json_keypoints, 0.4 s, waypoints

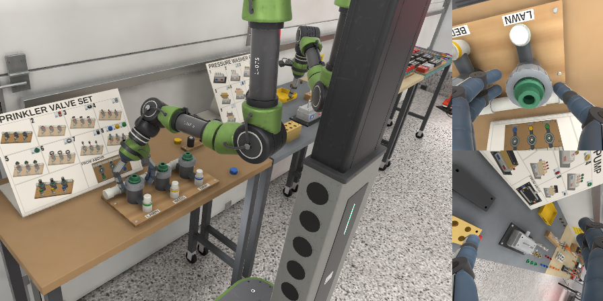R 388 -486 261, 53 -46 -71, 53 -47 71, 126, tips 0 -75 146, 12 74 147, -12 74 147. L 378 320 84, 0 -1 -100, 28 96 -1, 68, tips 0 43 145, 12 -42 147, -12 -42 147. Camera -433 893 792, 55 -67 -50, -73 -67 11
{"right": {"points": [324.0, -430.3, 346.3, 349.1, -451.6, 209.7, 427.1, -519.7, 312.7], "thumb": [0.0, -74.9, 145.6], "index": [11.5, 73.7, 146.7], "middle": [-11.5, 73.7, 146.7]}, "left": {"points": [378.2, 321.6, 204.3, 390.8, 362.6, 83.8, 365.7, 277.9, 84.8], "thumb": [0.0, 43.3, 145.3], "index": [11.5, -42.0, 146.6], "middle": [-11.5, -42.2, 146.8]}}

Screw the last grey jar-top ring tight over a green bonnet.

{"right": {"points": [324.9, -429.8, 346.5, 349.9, -451.0, 209.9, 428.0, -519.2, 312.9], "index": [11.5, 73.6, 146.8], "middle": [-11.5, 73.6, 146.8]}, "left": {"points": [379.8, 321.2, 205.8, 357.2, 359.9, 85.9, 402.7, 283.5, 85.7], "thumb": [0.0, 43.7, 145.3], "index": [11.5, -42.6, 146.6], "middle": [-11.5, -42.6, 146.9]}}
